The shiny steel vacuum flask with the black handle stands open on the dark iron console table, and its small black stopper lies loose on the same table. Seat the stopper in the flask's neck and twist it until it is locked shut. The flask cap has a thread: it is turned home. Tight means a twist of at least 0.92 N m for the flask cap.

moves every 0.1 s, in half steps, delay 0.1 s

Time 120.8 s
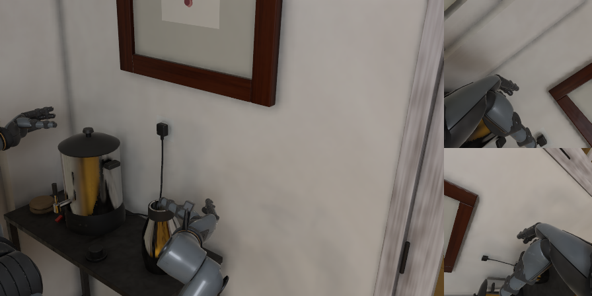C523 R480639491452495588581536546096t517487622i529606624m506607625r482607621e442698391 L373624583593495538537497407096t517513622i529394624m506393625r482393621e283689514

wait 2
Lr501511502
Lr504542495
Lr505563468
Lr504552450
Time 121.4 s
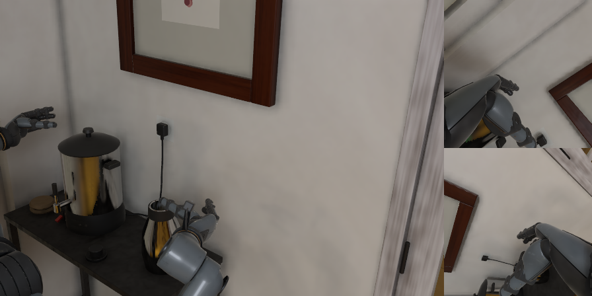C523 R480639491452495588581536546096t517487622i529606624m506607625r482607621e442698391 L373624583593495538537497407096t517513622i529394624m506393625r486437614e283689514

Lr501524457
hold
Lr500501493
Lr500500495
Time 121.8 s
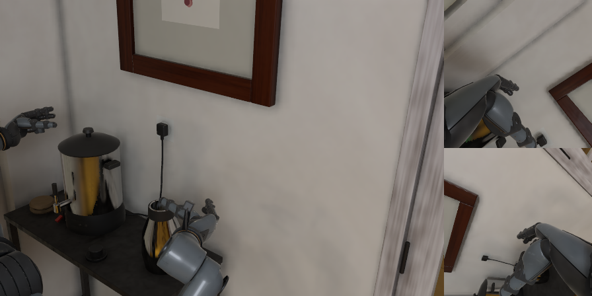C523 R480639491452495588581536546096t517487622i529606624m506607625r482607621e442698391 L373624583593495538537497407096t517513622i529394624m506393625r487461571e283689514

Rt500499499i500502499 Lr500499496
Rt500492497i501509496m500505498r500502499
Rt500484491i502516490m500513492r499510495
Rt500480488i502521485m500519487r499513492
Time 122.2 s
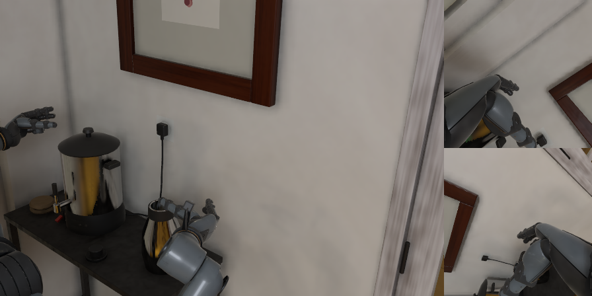C523 R480639491452495588581536546096t517479619i530613620m506612622r482610620e442698391 L373624583593495538537497407096t517513622i529394624m506393625r487460567e283689514

Rt500484487i502515488m500518486r498520485
Rt500491492i501510491
Rm500506495
Rr500504497
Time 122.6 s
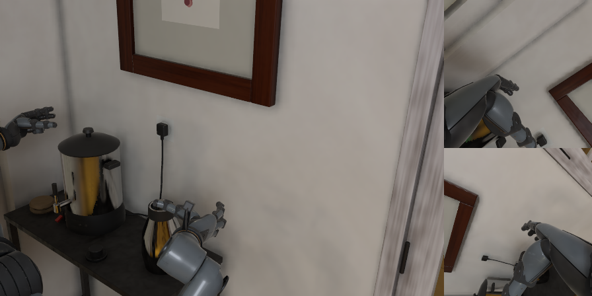C523 R480639491452495588581536546096t517464607i532629607m506630608r480629605e442698391 L373624583593495538537497407096t517513622i529394624m506393625r487460567e283689514

hold
Rr500501499e508486476
Re521462440
Re527442418
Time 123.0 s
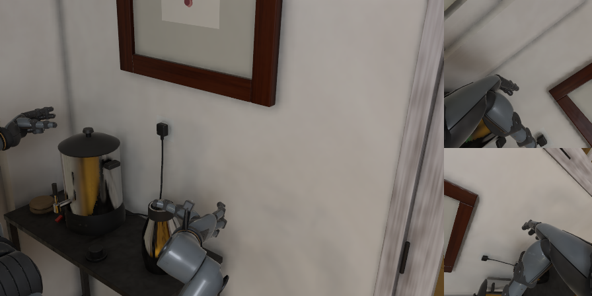C523 R480639492452495588581536546096t517463606i532630606m506631608r479631604e444694385 L373624583593495538537497407096t517513622i529394624m506393625r487460567e283689514

Re525432418
R502500498e523426424
Re521422432
Re519420440
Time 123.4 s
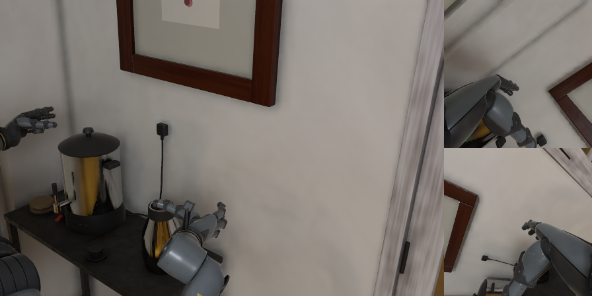C523 R480639491452495587581536547096t517463606i532630606m506631608r479631604e449679369 L373624583593495537537497407096t517513622i529394624m506393625r487460567e283689514

R500500498e515422448
Re513422456
Re510422464
Re508428474
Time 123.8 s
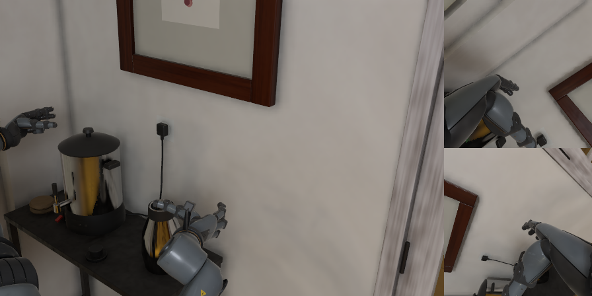C523 R480639491452495587581536547096t517463606i532630606m506631608r479631604e452661359 L373624583593495537537497407096t517513622i529394624m506393625r487460567e283689514

Re506436482
Re504444486
R500500500e502450488
Re502454492
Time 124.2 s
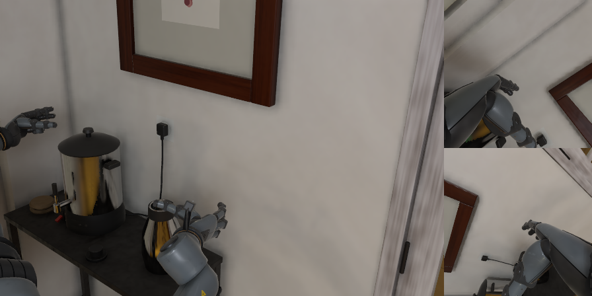C523 R480639491452495587581536547096t517463606i532630606m506631608r479631604e453649356 L373624583593495538537497407096t517513622i529394624m506393625r487460567e283689514

Re500460492
Re498466492
Re498468494
R500498500e498474496
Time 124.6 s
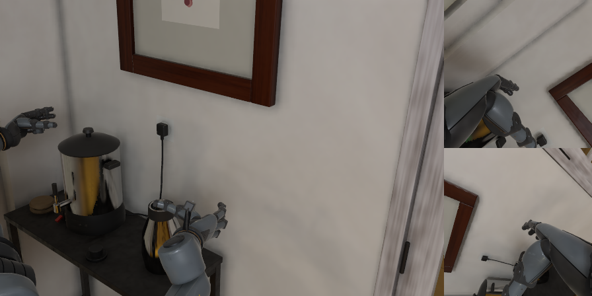C523 R480640491452495587581536547096t517463606i532630606m506631608r479631604e453641354 L373624583593495537537497407096t517513622i529394624m506393625r487460567e283689514

Re500476498
R498502502502502498500t500504503i499495504m500495504r501495504 L500504498500500502500t500496501i500503501m500504500
R490512510500506496500t500507507i499490508m500490508r501490509 L504516490500504510500t500492502i500504501r500500499
R484520518500512494500t500512510i499488510m500488510r501488510 L508530482500506518500t500499500i500501500m500501500
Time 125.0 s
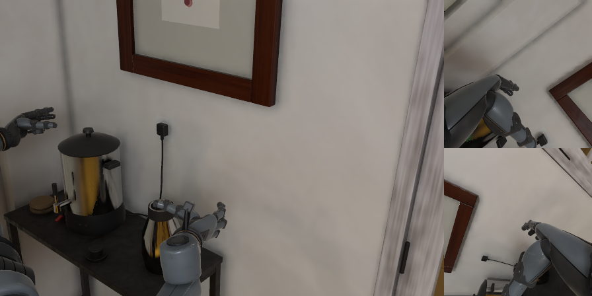C523 R479640492453495588582535545096t517466609i531625610m506626611r480626608e453638354 L374625582593498536536498407096t517509623i529397624m506396625r487460567e281688513

R478530528500516494500t500509507i499490508m500490508r501489508 L510542476500508524500t500500501i500501500m500501500
R474538534500520492500t500504503i499495504m500495504r501494504 L514552472500512530500
R467544540498522488500i500497502m500497502r500497502e536494534 L516558470500512534500
R465546540498522488500t500501500e547474547 L516558470500512534500r500500501
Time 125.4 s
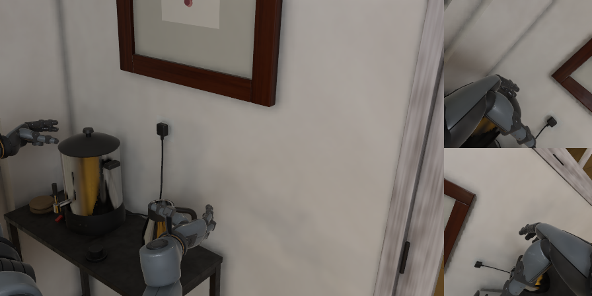C523 R474648499466498594590529533096t517475616i530616618m506617619r481616616e458640359 L377637576594518530529505404096t517509623i529398624m506397625r487460566e274684511

R470540536500520490500e551466551 L514550474500510528500
R476532528500518492500t500502500i500499500e545474553 L512542478500510524500
R480532526500518492500t500501500i500498500m500499500e539518551 L512540478500510524500e488486502
R476540532500520490500t500505503i500496502m500497501e535584556 L514548474502510530500e478466510
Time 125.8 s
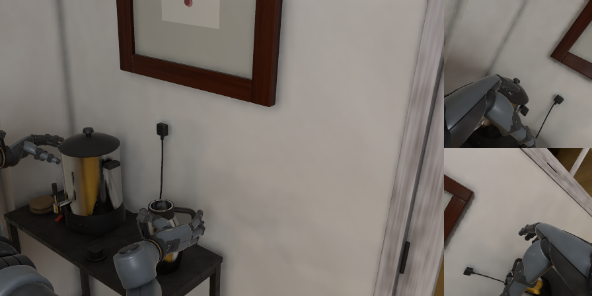C523 R469656506480499598595522520096t517477617i530614618m506616620r481616616e468638370 L379647571590536523520510403095t517509623i529398624m506397625r487460567e269679510

R465548542498522488500t500501500i500501500m500499500 L518556470502512534500e452404527
R459554547496524488500t500501500m500501500e515636586 L520562468500512534500e441340545
R457556547498524488500i500502499e509612598 L520562466500512534500e463324554
R459552545498524488500e507584604 L520562466500514536500e497358552
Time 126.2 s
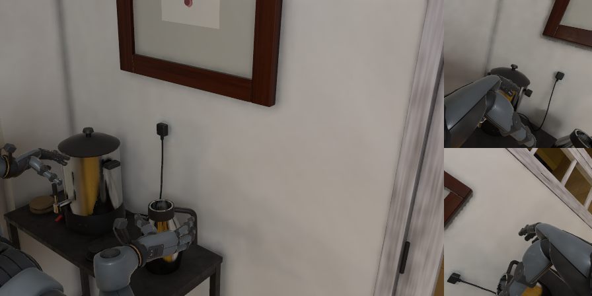C523 R462666515498501600599513502096t517479617i530615618m506616620r481616616e472664388 L383661564580557516509514401095t517509623i529398624m506397625r487460567e260651518

R461552546498524488500e503564608 L522562468500514536500e521398552
R463550544498522488500e497550608 L522560474500512536500e537416554
R465546542500522490500e491538602 L520560484500512536500e543450555
R472538536500518492500e481536582 L520560496500512536500e545506553
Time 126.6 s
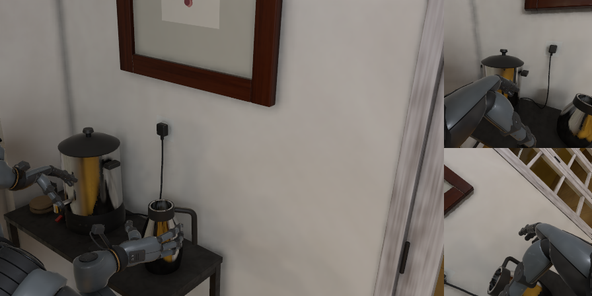C523 R455677524515501599599505485096t517479617i530615618m506616620r481616616e471676411 L387675558563577508496514401095t517509623i529398624m506397625r487460567e267634529

R476530530498514492500e475534560 L522562502500512536500e547550551
R482524520498510494500 L526564508500512536500
R490514512500508496500 L530564512500512536500
R496508506 L530564514500512536500
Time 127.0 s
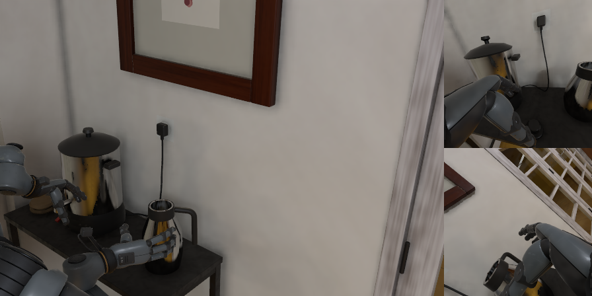C523 R451682529524500597597500476096t517479617i530615618m506616620r481616616e467682420 L392689559542591503483511402095t517509623i529398624m506397625r487460567e278647539

L530564516500514536500
L530562518502514536500
L528562518502512534500
L526558516500510530500
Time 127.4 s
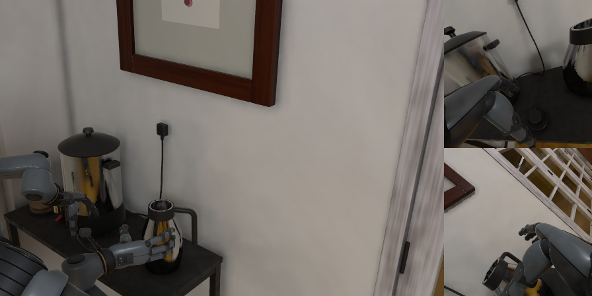C523 R451682529524500597597500476096t517479617i530615618m506616620r481616616e466682421 L397703563516599501471505404095t517509623i529398624m506397625r487460567e292656546

L522550514500508526500
L516536510502506520500
L510522506502504514500
L506510502500502506500
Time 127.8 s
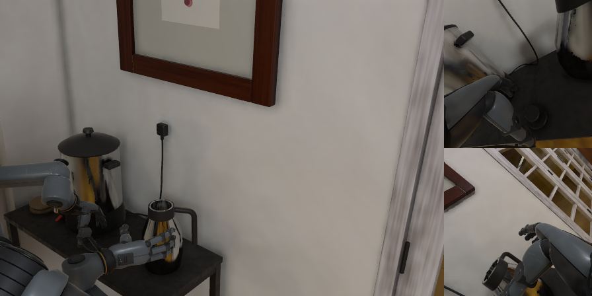C523 R451682529524500597597500476096t517479617i530615618m506616620r481616616e466682421 L401712565500600500466500406095t517509623i529398624m506397625r487460567e301660548

R500500498
hold
hold
R502514516 L502516502
R504530534 L506536502
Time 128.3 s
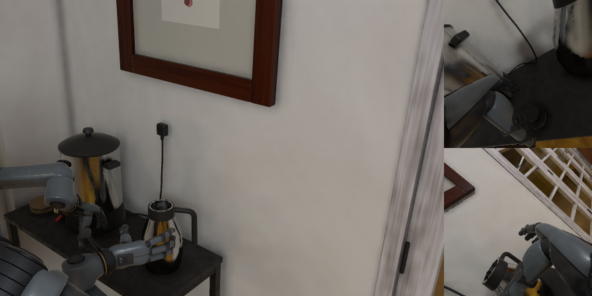C523 R451683529524500597597500476096t517479617i530615618m506616620r481616616e466682422 L401712565500600500465500406095t517509623i529398624m506397625r487460567e302661548

R505544550 L508554502
R507548558 L506560502e506528490
R509534562 L504556502e504528488
R513514560 L502546500
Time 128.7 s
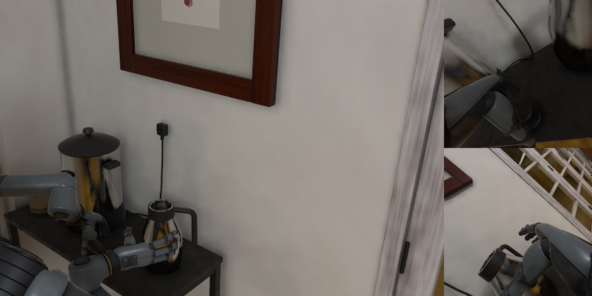C523 R452692541524500597597500476096t517479617i530615618m506616620r481616616e462685431 L402724566500600500465500406095t517509623i529398624m506397625r487460567e304666546

R515504560 L500532498
R515500558 L498520500
R511500548 L500510500
R510500536 L500504500
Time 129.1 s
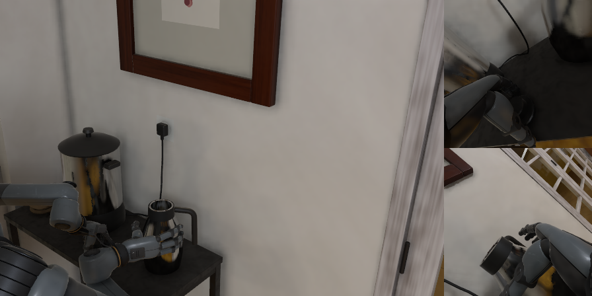C523 R456693554524500597597500476096t517479617i530615618m506616620r481616616e459684439 L402730566500600500466500406095t517509623i529398624m506397624r487460567e304668545

R506498520
hold
hold
hold
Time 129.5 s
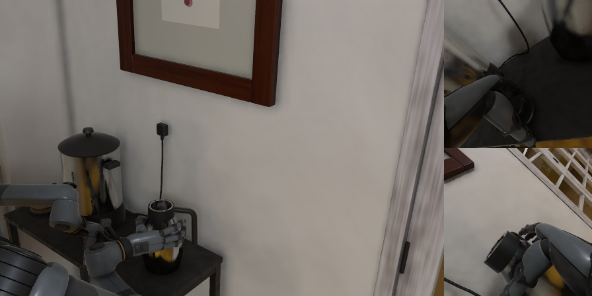C523 R456693557524500597597500476096t517479617i530615618m506616620r481616616e458684441 L402730566500600500466500406095t517509623i529398624m506397624r487460567e304668545

R502500504 Lt500501500
R502502508 L500500498
R502500510 L500498500
R502500508 L500498500
hold
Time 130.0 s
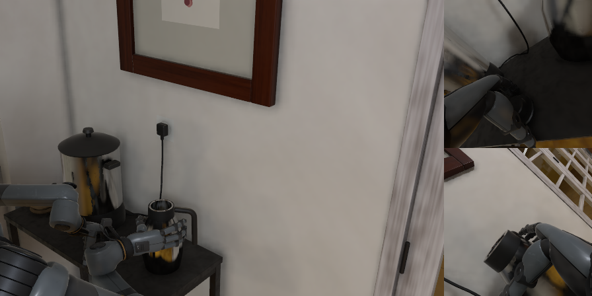C523 R457693559524500597597500476096t517479617i530615618m506616620r481616616e458683443 L402730566500600500466500406096t517510623i529398624m506397624r487460567e304668545

R500498502
L500498500
R500500500
Rt500503502i500497502m500496502r500497502 Lt500497501i500504500m500503500
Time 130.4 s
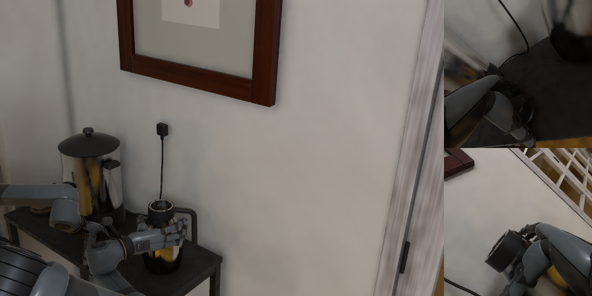C523 R457693559524500597597500476096t517479617i530615618m506616620r481616616e458683443 L402730566500600500465500406096t517510623i529398624m506397625r487460567e304668546

Rt500505503i499495503m500494503r501495503 Lt500495501i499506500m500505500
Rt500506503i499494503r501495503 Li499506500m500505500
Rt500500499i499494504m500495503r501494503 Lt500496500i499506500m500505500
Rt500497498m500496502r501495502 Lt500496499i499506500m500505500
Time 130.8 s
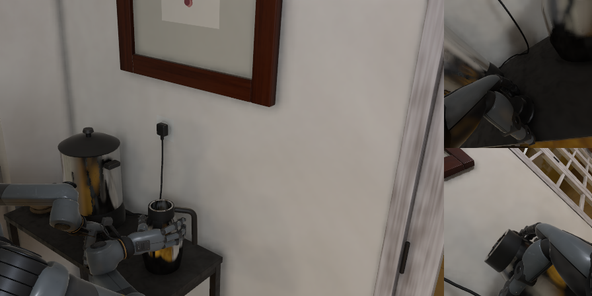C523 R457693559524500597597500476096t517484620i529609622m506610623r482610619e458683443 L402730566500600500466500406084t517504624i528405625m506403624r487460567e304668546

Rt500501501i500496502m500495502r500495502 Li499506500m500505500
Ri500497502m500495501r500501500 Lt500496500i499506500m500505500
Rt500505502i500497501m500495500 Lt500494500i499506500m500505500
Rt500506503i500497501m500496500 Lt500493500i499506500m500505500
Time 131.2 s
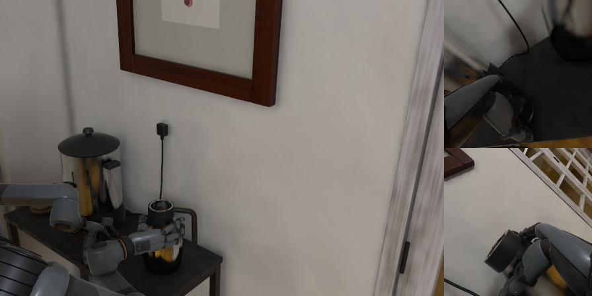C523 R457693559524500597597500476096t517484621i529604624m506604625r482609620e458683443 L402730566500600500465500406072t517499623i527413625m506409624r487460567e304668546

Ri500496501m500495500 Li499506500m500505500
Ri500497500m500495500 Lt500499500i500501500m500505500
Rt500499499i500502499m500495500 Lm500505500
Rm500495500 Lm500505500
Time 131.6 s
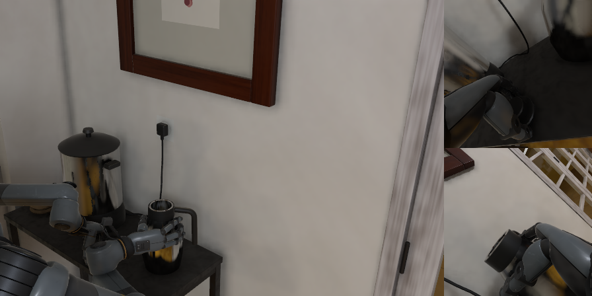C523 R457693559524500597597500476096t517486621i528598626m506599625r482610620e458683443 L402730566500600500466500406065t517496623i527415625m506415624r487460567e304668546

Rt500508502i501500500m500499500r500497501 Lm500505500
Rt500524505i499491502m500494500r500495501 Lt500490500i500504500m500503499r500500499
Rt501539504i499482502m500490500r500493502 Lt501474498i499512499m500509498r500500497
Rt501541503i499479502m500487500r500494502 Lt502459494i499519498m500516496
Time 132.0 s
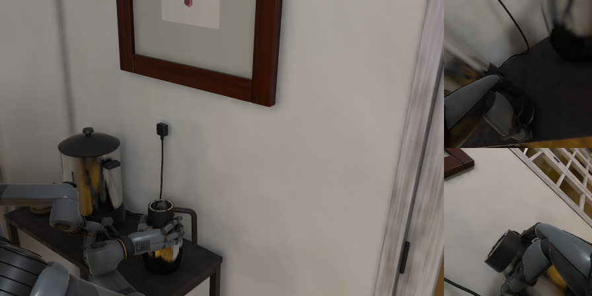C523 R457693559524500597597500476088t517492623i528596626m506598625r482607621e458683443 L402730566500600500466500406062t517494623i527416624m506416624r487460566e304668546

Rt501543502i498478501m500481499r500492502 Lt503457491i498521497m500520495r500500497
Ri498475500 Lt504457491i498523497m500522495r500500497
Rt501544502m500483499r500493502 Lr500500497
Ri499479499 Lr500500497
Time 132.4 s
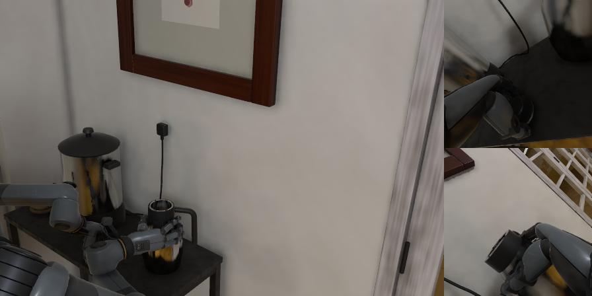C523 R457693559524500597597499476085t517492623i527590627m506597625r482606621e458683443 L402730566500600500466500406060t516493624i527417625m506417624r487460562e304668546

Ri499484499m500481498r500492502 Lr500500497
hold
R502502500i499483500r500492502 Lr500499497
hold
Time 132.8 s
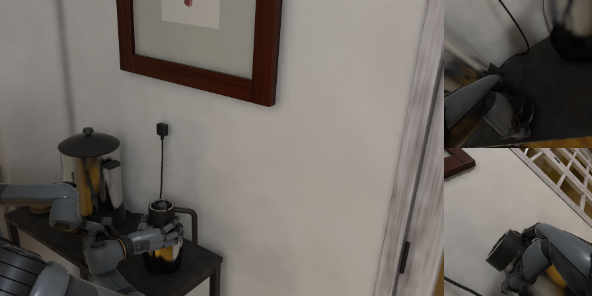C523 R457693559524500597597499476084t517494624i528591626m506598624r482608620e458683443 L402730566500600500466500406060t516493624i527417625m506417624r487460559e304668545

L500496500
L500478500t506457491r500499499
L502454500500498500500
L502428500500486500500
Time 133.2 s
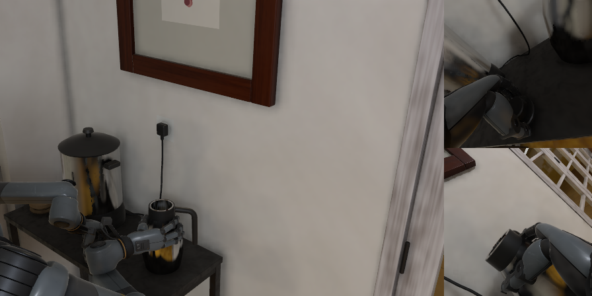C523 R457693559524500597597499476084t517494624i528591626m506598624r482608620e458683443 L402725566500600500466500406060t517493624i527417625m506417624r487458557e304666546

Rt500540501i499482500m500479499r500492502 L502410498500472500500
L502400498500464500500
L502396498500462500500e540460527
L502396500500462500500e544434533
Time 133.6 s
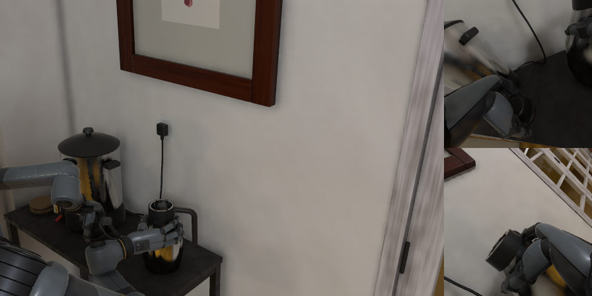C523 R457693559524500597597499476084t517494624i528591626m506598625r482608620e458683443 L402705566501600500489500401060t517493624i527417625m506417624r487458557e309660551

L502396500500462500500e546416533
L502396500498460502500e550412527
L504398500498460502500e552412519
L520408494498460500500e562416513
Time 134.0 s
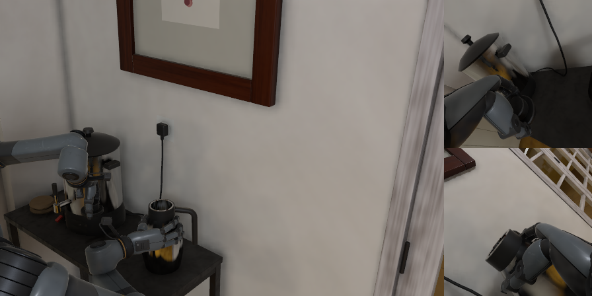C523 R457693559524500597597499476084t517494624i528591626m506598625r482608620e458683443 L403683566500600500517500402060t517493624i527417625m506417624r487458557e319642556

Re500502500 L542424487500462500500e580408505
Rt499539501i499482500r500492502 L570448481500462500500e604404493
L592466475500462500500e624412478
L604480471500464500500e628436464
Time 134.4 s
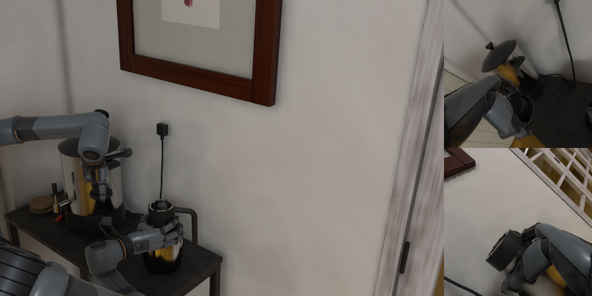C523 R457693559524500597597499476084t517494624i528591626m506598625r482608620e458683443 L416671562500600500545500411060t517493624i527417625m506418624r487458557e340623555

L606486471500468500500e629452450
L596490473500470500500e615464441
L584490475500474498500e597468437
Rt499538502i500482500r500492502 L564492483500480498500e571474445
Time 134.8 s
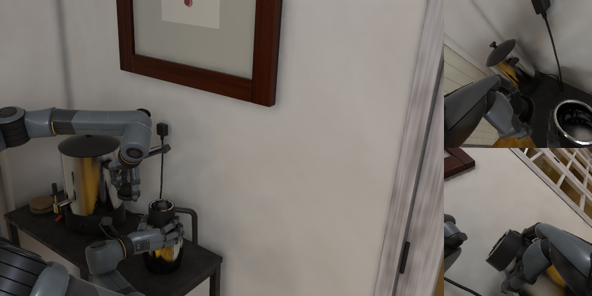C523 R457693559524500597597499476084t517494624i528591626m506598625r482608620e458683443 L437669556499600500564501423060t517493624i527417625m506418624r487458557e365614543

Ri500482500r500492502 L542494491500488498500e545484461
Ri500482500r500488503 L520498496500494498500e522492480
Ri500483500r500489503 L506500500
Ri500483500r500489503
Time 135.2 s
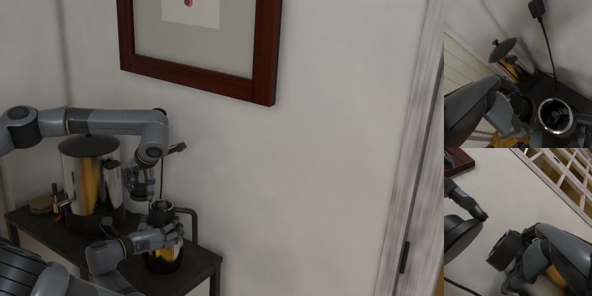C523 R457693559524500597597499476085t517493623i528591626m506598625r482607620e458683443 L442668554500600500569500427060t517493624i527417625m506418624r487458557e372612537

Ri500483500r500489503
Ri500483500r500489503 L502500500
Ri500483500r500489503 L516504504
Rt500538502i500483500r500489503 L532510510e530504472
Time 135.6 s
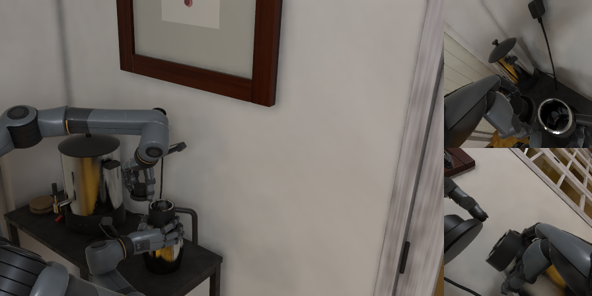C523 R457693559524500597597499476085t517493624i528591626m506598625r482607620e458683443 L443668555500600500568500427060t517493624i527417625m506418624r487458557e373613537

Ri500483500r500489503 L548514515e549508455
Ri500483500r500489503 L556516517
Ri500483500r500489503 L548522515
Ri500483500r500489503 L534526510
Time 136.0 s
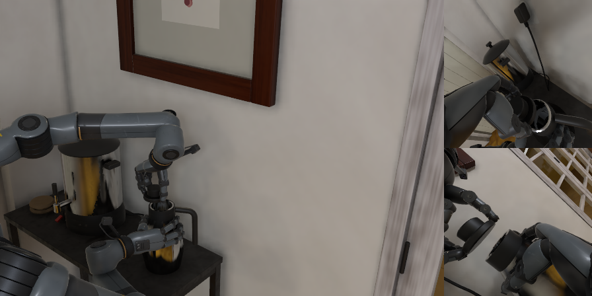C523 R457693559524500597597499476084t517493624i528591626m506598625r482607621e458683443 L454672558500600500569500427060t517493624i527417625m506418624r487458557e384617526

Ri500483500r500489503 L518526506
Ri500483500r500489503 L506522504
Ri500483500r500489503 L502518502
Ri500483500r500489503 L502512500
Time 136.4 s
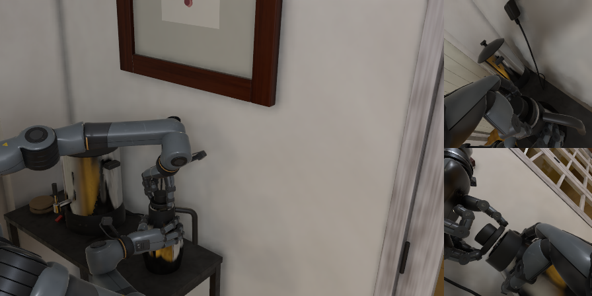C523 R457693559524500597597499476084t517494624i528591626m506598625r482607621e458683443 L456677559500600500568500427060t517493624i527417625m506418624r487458557e387621523

Ri500483500r499489503 L500506500
Rt500537502i500483500r499489503
Ri500483500r499489503 L502504500t503457490m500520495r500499500
Ri500483500r499491503
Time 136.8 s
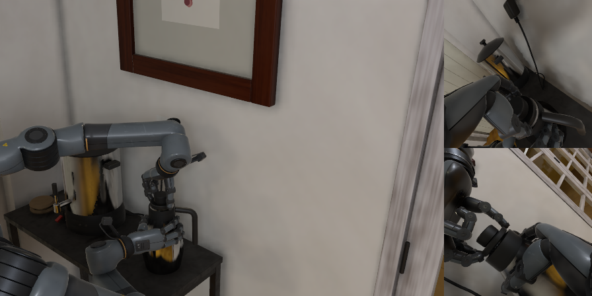C523 R457693559524500597597499476084t517494624i528591626m506598625r482607621e458683443 L456677559500600500568500427060t517493624i527417625m506418624r487458557e386621523

Ri500483500r499491503
Ri500483500r499490503 L500504500500504500500
Ri500483500r499489503 L500502500500516500500
Rt500536502i500483500r499489503 L500502500500532500500
